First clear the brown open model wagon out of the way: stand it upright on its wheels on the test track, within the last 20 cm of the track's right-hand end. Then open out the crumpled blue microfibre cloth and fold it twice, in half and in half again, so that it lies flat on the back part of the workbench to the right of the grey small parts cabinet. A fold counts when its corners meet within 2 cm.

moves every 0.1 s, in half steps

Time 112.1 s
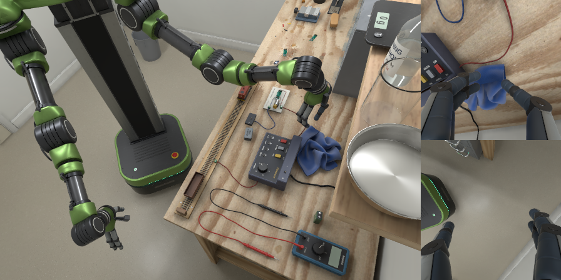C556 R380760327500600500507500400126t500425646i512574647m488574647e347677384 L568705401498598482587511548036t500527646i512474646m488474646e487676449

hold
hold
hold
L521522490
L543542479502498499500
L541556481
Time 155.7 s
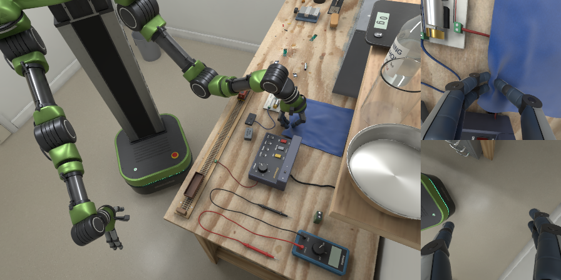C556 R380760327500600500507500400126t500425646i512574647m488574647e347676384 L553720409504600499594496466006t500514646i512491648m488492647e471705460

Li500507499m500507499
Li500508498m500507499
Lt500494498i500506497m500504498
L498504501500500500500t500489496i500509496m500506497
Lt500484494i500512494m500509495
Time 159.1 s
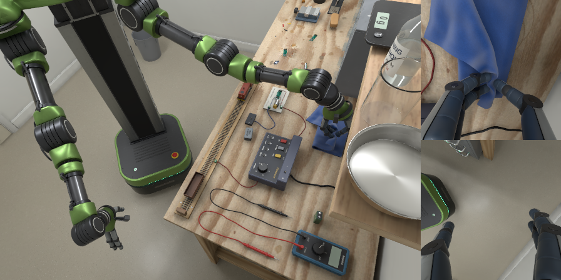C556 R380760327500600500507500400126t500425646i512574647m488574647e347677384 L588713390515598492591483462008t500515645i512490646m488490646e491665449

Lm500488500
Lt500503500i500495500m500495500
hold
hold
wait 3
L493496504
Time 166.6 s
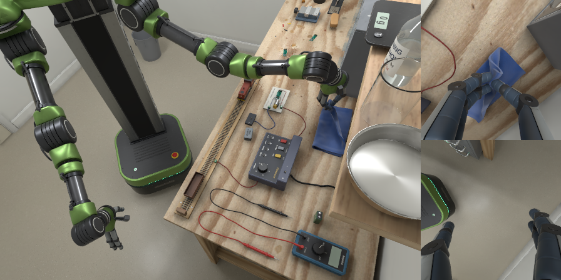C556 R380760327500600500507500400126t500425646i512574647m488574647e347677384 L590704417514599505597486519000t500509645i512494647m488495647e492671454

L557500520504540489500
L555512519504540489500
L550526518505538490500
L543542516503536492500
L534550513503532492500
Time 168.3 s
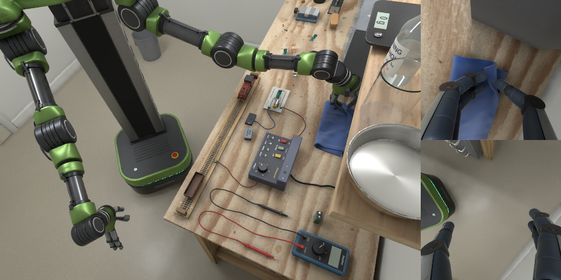C556 R380760327500600500507500400126t500425646i512574647m488574647e347677384 L606713422524597502595477478020t500519645i512482647m488483647e497667461

Lt500507500i500493500m500492500
Lt500502500m500497500
hold
hold
hold
hold
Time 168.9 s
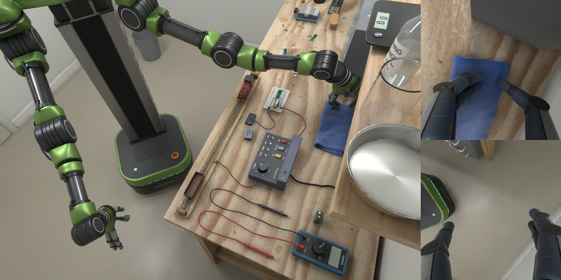C556 R380760327500600500507500400126t500425646i512574647m488574647e347677384 L606713422524597502595477478029t500523646i512478646m488477646e497667461

L493470498t500503500i500497500m500498500
L487446490
L465438472500498506500m500498500
L441452453498496513500
L424470436497494518500
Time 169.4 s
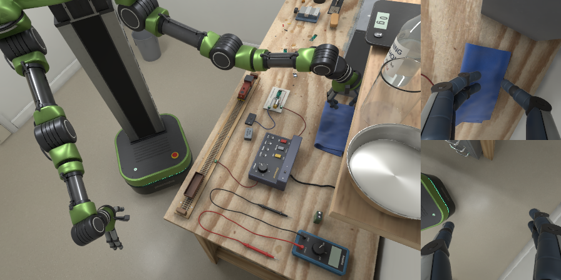C556 R380760327500600500507500400126t500425646i512574647m488574647e347677384 L599704415519598501596481480034t500526646i512475647m488475647e496667459

L419484427496492520500
L420498418497492518500
L425510414496494517500
L429516416497494515500
L436516425496496514500
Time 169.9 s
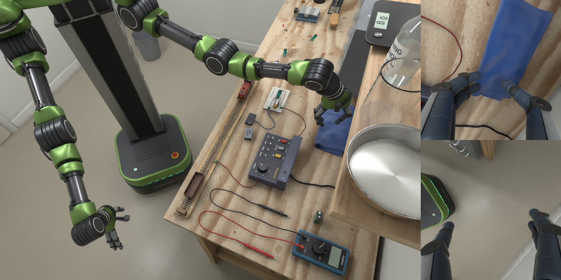C556 R380760327500600500507500400126t500425646i512574647m488574647e347677384 L583706396506600499599494485034t500526646i512475647m488475647e491664449

L452512446
L468508469
L484502487
hold
hold
hold
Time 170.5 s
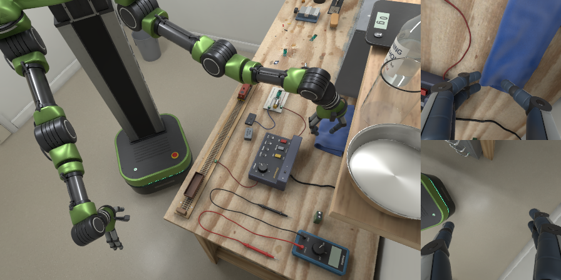C556 R380760327500600500507500400126t500425646i512574647m488574647e347677384 L578707390503600498599496486034t500526646i512475647m488475647e489662445

L495518510
L496538517
L496548520
L496542517
L496534511
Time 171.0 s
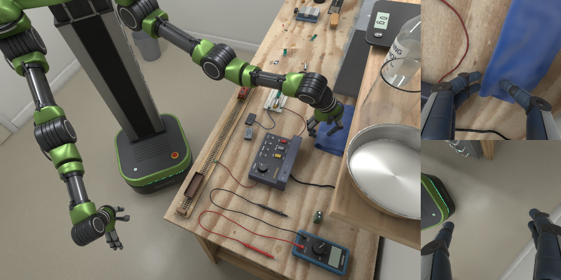C556 R380760327500600500507500400126t500425646i512574647m488574647e347677384 L578714392503600498599497486034t500526646i512475647m488475647e488668447

L495524507
hold
L495504504
hold
hold
L494496502
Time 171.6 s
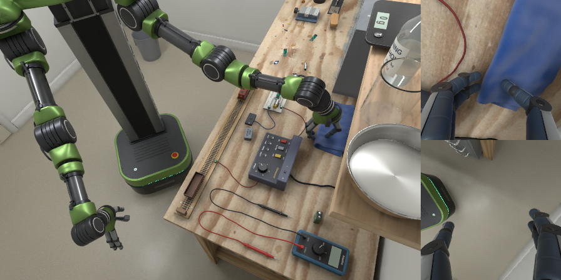C556 R380760327500600500507500400126t500425646i512574647m488574647e347677384 L578719393503600498599496486034t500526646i512475647m488475647e488670447

L491498502
L487498500
L483498499
L480496498
L477498498
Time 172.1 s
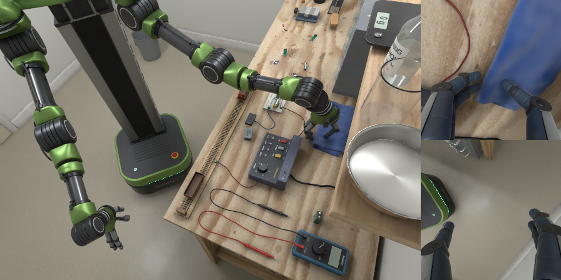C556 R380760327500600500507500400126t500425646i512574647m488574647e347677384 L576719393503600498599496486034t500527646i512475647m488475647e486673447

L477496498
L477498498
L483498499
Lt500499500
hold
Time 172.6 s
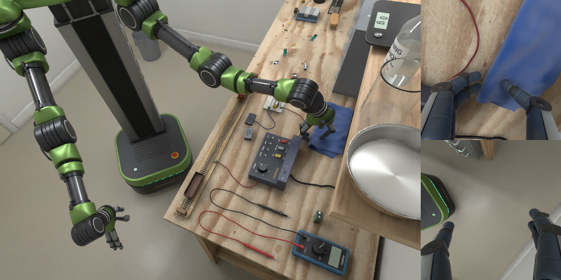C556 R380760327500600500507500400126t500425646i512574647m488574647e347677384 L572719392504600498599496486034t500526646i512475647m488475647e484677447

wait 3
L498496501
L498498501
L498498501
hold
hold
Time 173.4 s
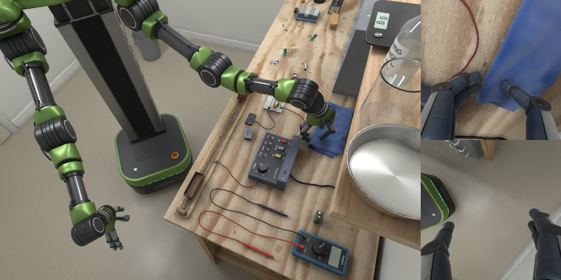C556 R380760327500600500507500400126t500425646i512574647m488574647e347677384 L573719392503600498599496486033t500526646i512475647m488475647e484677447

L498478501496506498500
L500460500492512497500t500501500
L503456495486520496500
L507464489482524494500
L513476484481524493500
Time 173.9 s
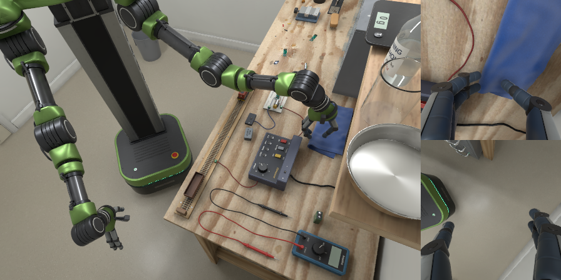C556 R380760327500600500507500400126t500425646i512574647m488574647e347677384 L573713390505599490597493476034t500526646i512475647m488475647e485679449

L514486483484522493500
L511494485488516495500
L505498490
hold
hold
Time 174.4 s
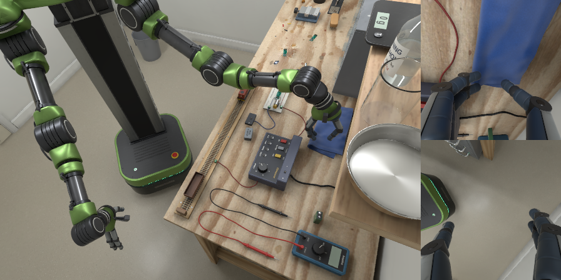C556 R380760327500600500507500400126t500425646i512574647m488574647e347677384 L576712387507598482593487466034t500526646i512475647m488475647e486679451

hold
L498510501
L500520500
L497522500
L493514504500500500500
L485508507
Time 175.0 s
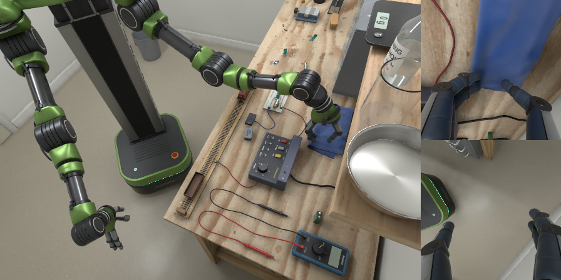C556 R380760327500600500507500400126t500425646i512574647m488574647e347677384 L576715387507598482593487466034t500526646i512475647m488475647e486680451

L479502510
L478502508
L478502508
hold
hold
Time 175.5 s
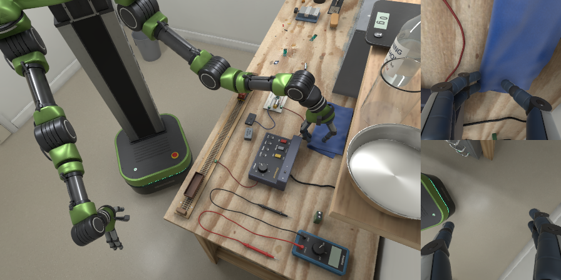C556 R380760327500600500507500400126t500425646i512574647m488574647e347677384 L573717388507598482593487467034t500526646i512475647m488475647e483686452

hold
hold
L501484502495486504500
L506474500491472505500
L510470499490462506500
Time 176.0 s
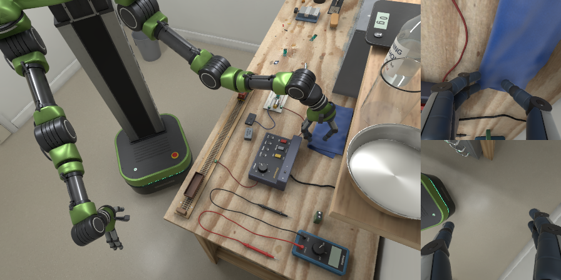C556 R380760327500600500507500400126t500425646i512574647m488574647e347677384 L573714388507598479597489477034t500526646i512475647m488475647e483684452

L510474497488458508500
L512480495488458508500
L510488494488458508500
L512492492491458508500
L512494492491458508500
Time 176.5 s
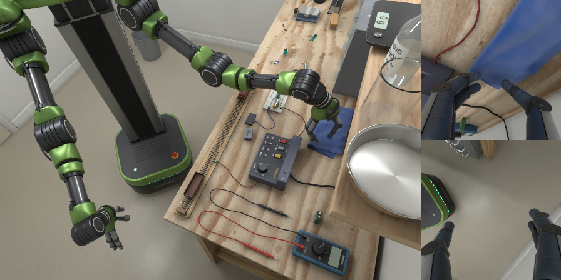C556 R380760327500600500507500400126t500425646i512574647m488574647e347677384 L577711386508596473599494511034t500526646i512475647m488475647e485678449

L509496492488460508500
L505500493488460508500
L502504490488458508500
L498506488490458506500
L494508487490458506500
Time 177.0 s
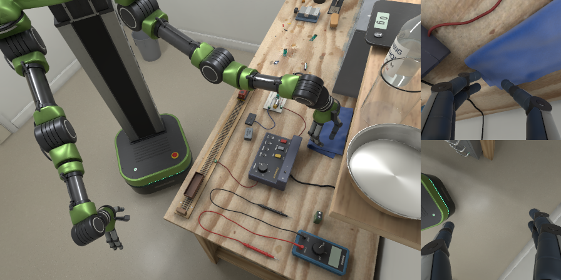C556 R380760327500600500507500400126t500425646i512574647m488574647e347677384 L578712384512594467591503542034t500526646i512475647m488475647e486671446

L490512488490460506500
L491514489491464508500
L491516492492472506500
L492516497495482504500
L492518499
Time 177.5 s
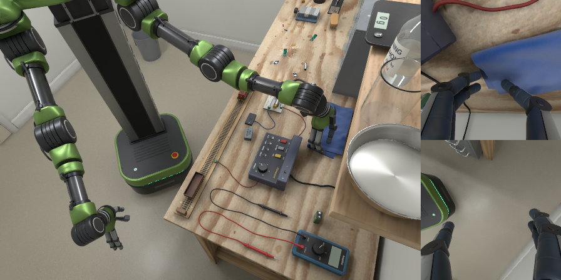C556 R380760327500600500507500400126t500425646i512574647m488574647e347677384 L578717381516592465578510561034t500526646i512475647m488475647e486666443

L494512505
L495506510
L499500517503502500500
L502500524507504502500
L502498530510504502500
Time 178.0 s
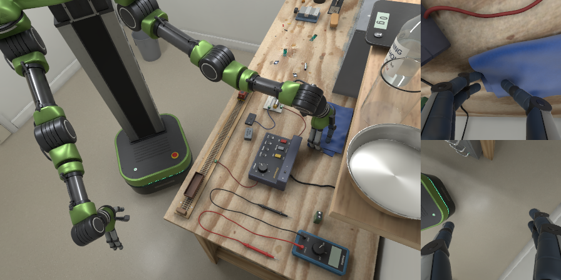C556 R380760327500600500507500400126t500425646i512574647m488574647e347677384 L578718384515593467579509561034t500526645i512475647m488475647e487667444

L499498533511506501500
L495498531513506502500
L492498531515506503500
L488496529515506503500
L484498527515508503500
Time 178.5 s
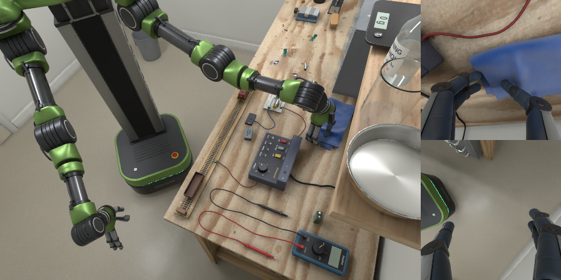C556 R380760327500600500507500400126t500425646i512574647m488574647e347677384 L577719390511597477582504558034t500526645i512475647m488475647e487667445

L484498519511506501500
hold
hold
L497496503
hold
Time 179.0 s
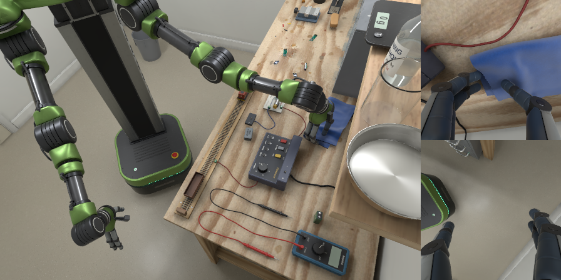C556 R380760327500600500507500400126t500425646i512574647m488574647e347677384 L576719392511598481583502556034t500526645i512475647m488475647e486670445

hold
L498496504t500496500i500504500m500504500
L500496506t500495500i500505500m500505500
L504496507t500495500
L504498507t500495500i500505500m500505500
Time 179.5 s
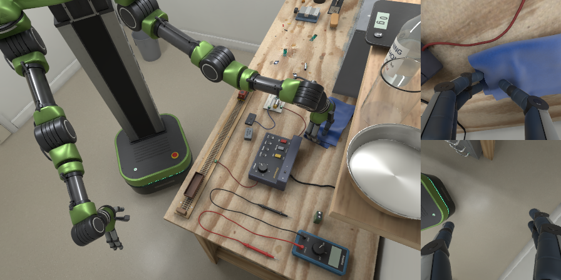C556 R380760327500600500507500400126t500425646i512574647m488574647e347677384 L577718392511597481583502556025t500521645i512479647m488480646e487669445

L502496509t500495500i500505500m500505500
L501496507t500495500i500505500m500505500
L501496507t500495500i500505500m500505500
L502498506t500495500i500505500m500505500
L504496507t500495500i500505500m500505500
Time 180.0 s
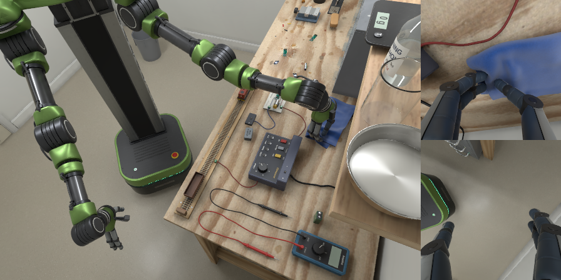C556 R380760327500600500507500400126t500425646i512574647m488574647e347677384 L579719393511598481583502556011t500514645i512486647m488487647e488667446

L504496507t500495500i500505500m500505500
Lt500495500i500505500m500505500
Lt500495500i500505500m500505500
Lt500495500i500506500m500505500
Lt500495500i500506500m500505500
Lt500494499i500507499m500506499
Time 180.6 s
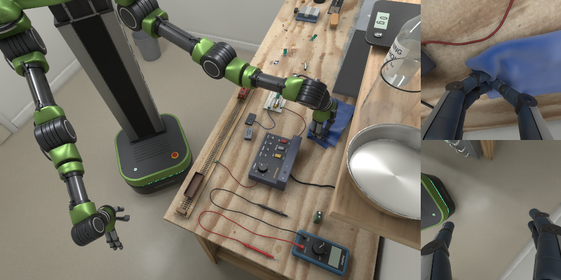C556 R380760327500600500507500400126t500425646i512574647m488574647e347677384 L580718394511597481583502556000t500509647i512491648m488493648e488665446

Lt500498499i500509498m500507499
Lt500494497i500506497m500504498
Lt500489495i500510495m500508496
Lt500483493i500513494m500511495
Lt500483492i500514494m500512494
hold
hold
L493498504
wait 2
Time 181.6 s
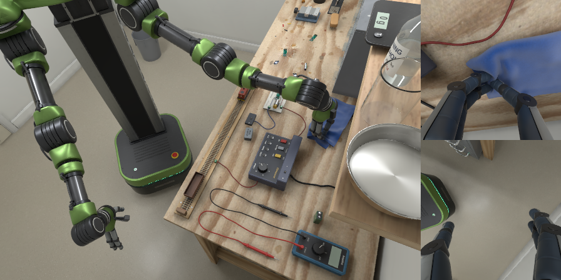C556 R380760327500600500507500400126t500425646i512574647m488574647e347677384 L579718394511597480583502556000t500508646i512492648m488494647e488666446

hold
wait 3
L492478506
L490462506
L484452506
L478458505
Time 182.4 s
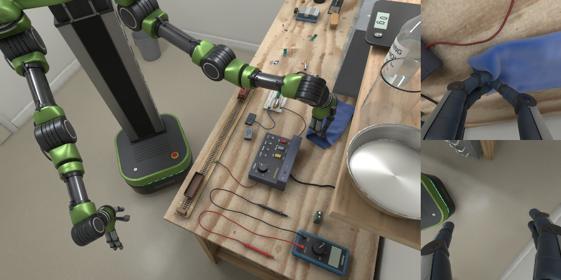C556 R380760327500600500507500400126t500425646i512574647m488574647e347677384 L578714394511597480583502556000t500508646i512492648m488494647e488669446

L474480504500504500500
L473500502500506500500
L482518500501506502500
L492524499
L497520500
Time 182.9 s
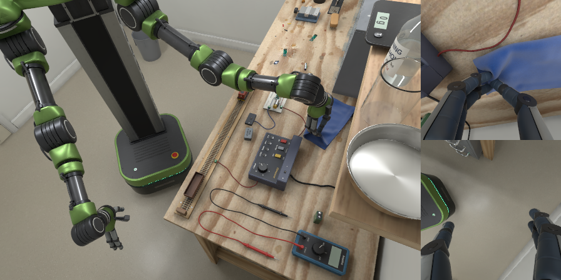C556 R380760327500600500507500400126t500425646i512574647m488574647e347677384 L574714394510598481584502553000t500508646i512492648m488494647e485675447

L497512500
hold
hold
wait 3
L498498501
hold
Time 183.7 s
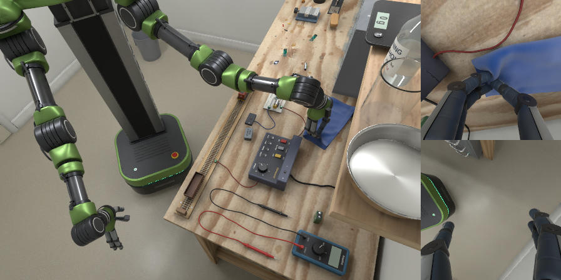C556 R380760327500600500507500400126t500425646i512574647m488574647e347677384 L575716394510598481585502553000t500508646i512492648m488494647e485674447

L498496501
hold
hold
hold
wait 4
L497506503
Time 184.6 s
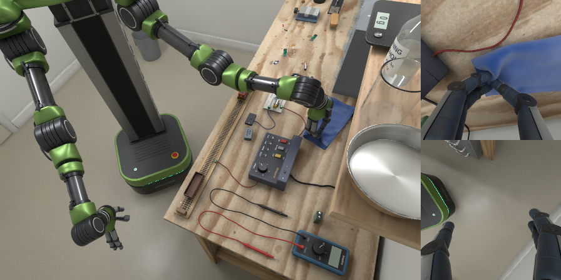C556 R380760327500600500507500400126t500425646i512574647m488574647e347677384 L575716394510598481585502553000t500508646i512492648m488494647e486674447

L498514501
L504514499499498498500
L512506498497496497500
L517500496496494498500
L517498496497492500500i500513494
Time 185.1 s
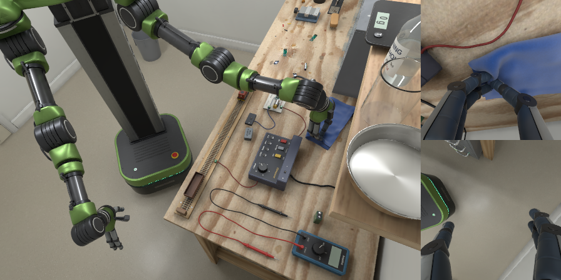C556 R380760327500600500507500400126t500425646i512574647m488574647e347677384 L578719393511597479583502556000t500508646i512492648m488494647e487671446

L509498495496488498500t500492495i500506496m500504497
L500496497497486497500t500507498i500493498m500491499
L492498497496484495500t500517499i500484499m500482499
L490496495495482497500t500519500i500482500m500481500
L489498496495482497500
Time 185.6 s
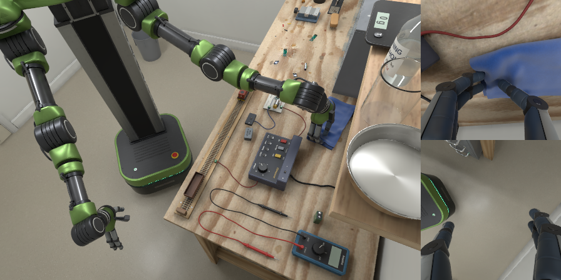C556 R380760327500600500507500400126t500425646i512574647m488574647e347677384 L578719391515596478576503565028t500523645i512478646m488478646e487667445

L490496498496482498500t500508500i500494500m500494500
L490498498496482498500
L492496497496482498500
L492498497496482498500t500498500i500502500m500502500
L490496495496482495500t500492499i500506499m500505499
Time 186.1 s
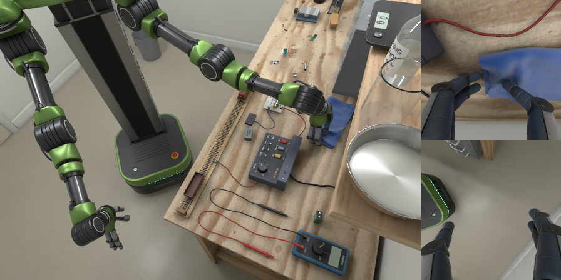C556 R380760327500600500507500400126t500425646i512574647m488574647e347677384 L578719390520595477566504575035t500527645i512476646m488476646e486665443

L490496495495482497500t500499500i500501500m500501500
L490496495495484497500t500500501i500498500m500499500
L493496498497488500500m500497501
Lt500501501
L495496504500498500500t500501500
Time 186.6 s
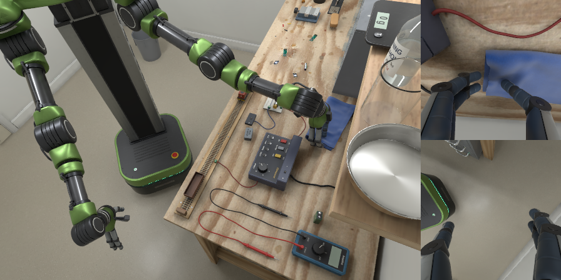C556 R380760327500600500507500400126t500425646i512574647m488574647e347677384 L577718388523595477558505581034t500526646i512475646m488475647e486662442

hold
L495498504
hold
hold
L493500504503502497500
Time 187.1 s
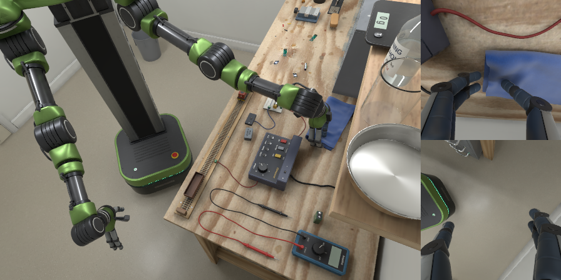C556 R380760327500600500507500400126t500425646i512574647m488574647e347677384 L577719388524595477559505581035t500527645i512475646m488475647e486662442

L491504502506502495500
L491504502506502495500
hold
Lt500499500
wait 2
Lt500495500i500504500m500505500
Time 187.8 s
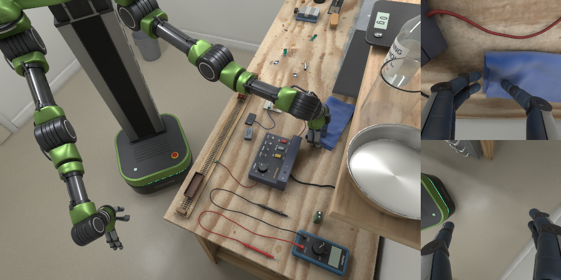C556 R380760327500600500507500400126t500425646i512574647m488574647e347677384 L577719388526595480559501580034t500526645i512475646m488475647e485663441

hold
Lt500495500i500504500m500505500
Lt500495500i500504500m500505500
Lt500495500i500504500m500505500
Lt500495500i500504500m500505500
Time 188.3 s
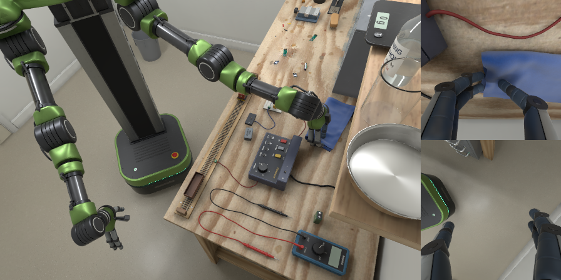C556 R380760327500600500507500400126t500425646i512574647m488574647e347677384 L577719388526595480559500580024t500521645i512480646m488481647e485663441

Lt500495500i500504500m500505500
Lt500495500i500504500m500505500
Lt500495500i500504500m500505500
Lt500495500i500505500m500505500
Lt500495500i500505500m500506500
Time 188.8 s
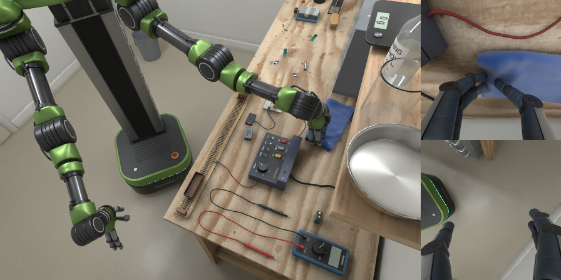C556 R380760327500600500507500400126t500425646i512574647m488574647e347677384 L577719388526595480559500580010t500514646i512485647m488489647e485663441

Lt500495500i500505500m500506500
Lt500494500i500505500m500506500
Lt500496500i500506500m500506500
Lt500499499i500506499m500507499
Li500507499m500507499
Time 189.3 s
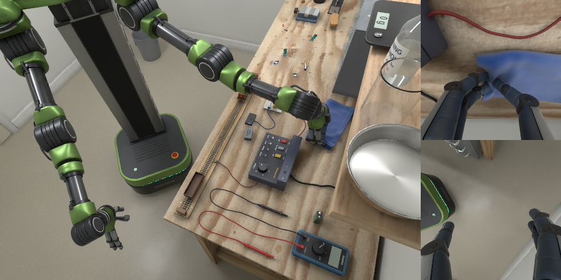C556 R380760327500600500507500400126t500425646i512574647m488574647e347677384 L577719388526595480559501580003t500512647i512489648m488494648e485663441

Li500508499
hold
Li500507499
Lt500495498i500504498m500505498
Lt500490496i500508496m500509496
Lt500486494i500511495m500512494
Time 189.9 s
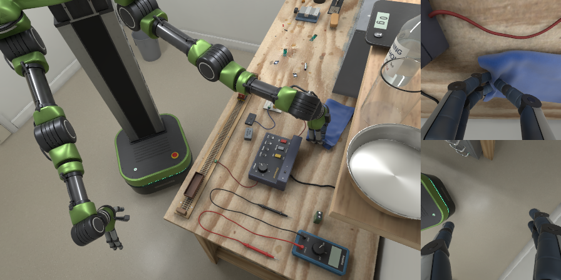C556 R380760327500600500507500400126t500425646i512574647m488574647e347677384 L577719388526595480560501580001t500514646i512494647m488497648e485663441

Lt500484493i500512494m500513493
Li500511495
Lm500513494
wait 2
L503478516
L512454529
L525428545t500487495i500509496m500511495
L533416554499500498500t500491497i500506498m500508497
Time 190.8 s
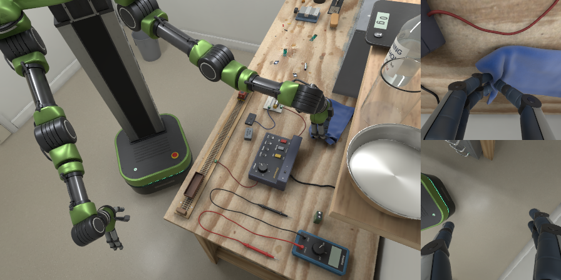C556 R380760327500600500507500400126t500425646i512574647m488574647e347677384 L580713392526595480560501580000t500513646i512495647m488497648e486665443

L543420566t500492497i500505498m500507497
L549440576499500498500
L553484581
L553526578499500498500
L546550569
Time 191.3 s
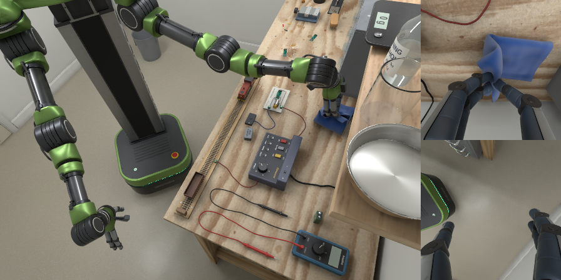C556 R380760327500600500507500400126t500425646i512574647m488574647e347677384 L591705408526594479560501580000t500513646i512495647m488497648e493662451

L535552554
L517534533
hold
hold
L494498502
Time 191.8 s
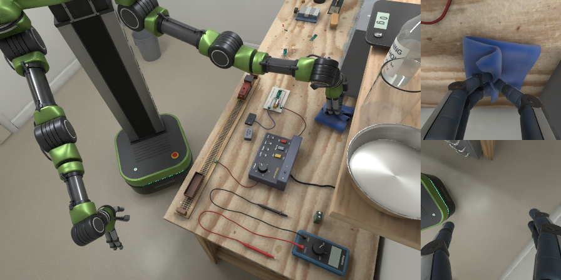C556 R380760327500600500507500400126t500425646i512574647m488574647e347677384 L597712415527594479560501580000t500513646i512495647m488497648e495661455

hold
hold
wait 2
L493496504
hold
hold
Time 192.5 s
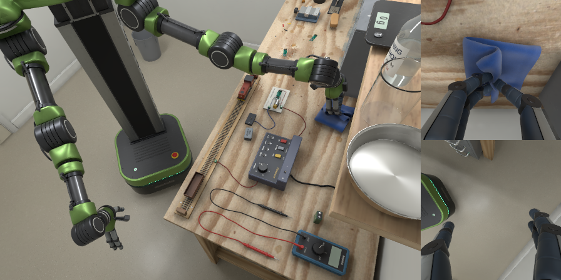C556 R380760327500600500507500400126t500425646i512574647m488574647e347677384 L596712415527594479560501580000t500513646i512495647m488497648e495662455

hold
L498478510
L502464514
L507466520
L508484522
